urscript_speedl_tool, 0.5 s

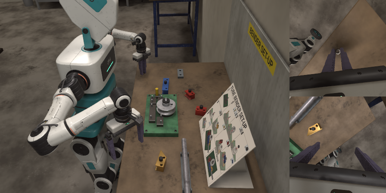R -118 830 751, 0 100 0, -78 0 -63, 128. L -69 1007 1611, 0 100 0, 70 0 71, 18. Base. Camera 1038, -3 60 80, 100 6 0

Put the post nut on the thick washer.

speedl(in_tool([0.000, 0.000, 0.000, 0.00, 0.00, 0.00]), a=5) # right
rq_move(0) # right
speedl(in_tool([0.001, 0.000, -0.051, 0.00, 0.00, 0.00]), a=5) # left
rq_move(255) # left
set_base([0.000, 0.000, 0.000])
